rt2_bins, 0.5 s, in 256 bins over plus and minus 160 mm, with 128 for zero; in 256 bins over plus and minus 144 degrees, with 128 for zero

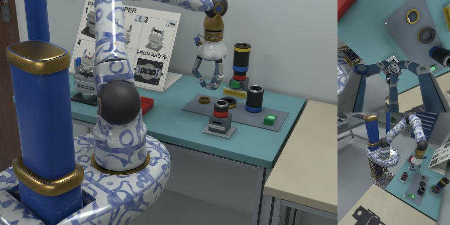R 472 27 986, 0 0 -100, 67 -74 0, 25, tips 0 -21 146, 17 9 146, -18 10 146. Base. Camera -692 -869 1619, 65 61 -45, 69 -73 2

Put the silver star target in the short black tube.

0 107 76 138 129 128 161 237 128 128 128 128 128 128 128 128 128 128 128 128
